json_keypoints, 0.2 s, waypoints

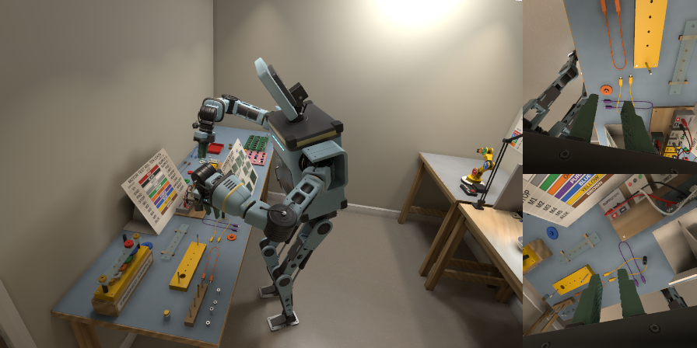R 469 -146 348, 18 20 -96, -67 -69 -27, 21. L 461 228 276, -16 -20 -97, 75 -66 1, 30. Base. Camera 569 1153 995, -26 -83 -49, -96 26 8
{"right": {"points": [447.4, -170.6, 463.1, 483.1, -132.4, 353.2, 455.5, -160.5, 342.1]}, "left": {"points": [480.5, 251.8, 391.8, 480.0, 211.0, 276.2, 442.7, 244.2, 275.5]}, "base": [0.0, 0.0, 0.000]}

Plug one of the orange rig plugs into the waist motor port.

{"right": {"points": [447.8, -170.8, 462.8, 483.5, -132.5, 352.9, 455.9, -160.7, 341.8]}, "left": {"points": [486.2, 261.3, 365.0, 490.4, 224.8, 248.1, 451.1, 255.6, 247.7]}}
